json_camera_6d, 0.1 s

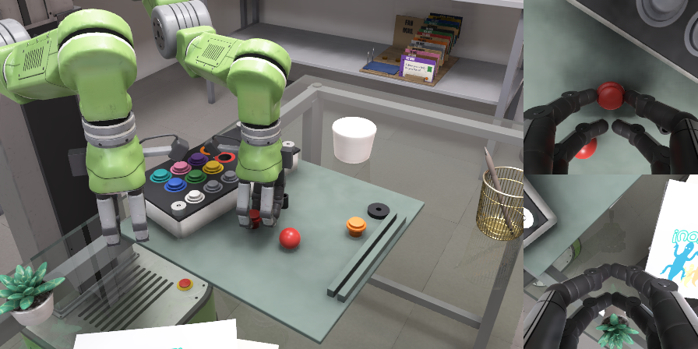R -182 79 685, -1 84 55, 24 53 -81, 0, tips 18 -4 147, 18 6 147, -18 6 146, -18 -4 146. L 2 68 838, 2 84 55, 27 -53 80, 27, tips 18 21 146, 18 -22 146, -18 -10 143, -18 9 143. Base. Camera 551, -2 -84 -55
{"right": {"position": [-0.182, 0.079, 0.685], "rotation": [0.971, -0.123, 0.204, 0.238, 0.535, -0.811], "gripper": 0.000, "thumb": [0.018, -0.004, 0.147], "index": [0.018, 0.006, 0.147], "middle": [-0.018, 0.006, 0.146], "ring": [-0.018, -0.004, 0.146]}, "left": {"position": [0.002, 0.068, 0.838], "rotation": [-0.962, -0.131, 0.240, 0.273, -0.533, 0.801], "gripper": 0.027, "thumb": [0.018, 0.021, 0.146], "index": [0.018, -0.022, 0.146], "middle": [-0.018, -0.010, 0.143], "ring": [-0.018, 0.009, 0.143]}, "base": [0.000, 0.000, 0.000]}

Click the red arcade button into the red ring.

{"right": {"position": [-0.182, 0.079, 0.685], "rotation": [0.971, -0.122, 0.204, 0.238, 0.534, -0.812], "gripper": 0.000, "thumb": [0.018, 0.006, 0.142], "index": [0.018, -0.008, 0.140], "middle": [-0.018, -0.006, 0.140], "ring": [-0.018, 0.009, 0.140]}, "left": {"position": [0.002, 0.059, 0.832], "rotation": [-0.962, -0.131, 0.241, 0.273, -0.533, 0.801], "gripper": 0.013, "thumb": [0.018, 0.012, 0.143], "index": [0.018, -0.009, 0.142], "middle": [-0.018, -0.010, 0.143], "ring": [-0.018, 0.009, 0.143]}, "base": [0.000, 0.000, 0.000]}
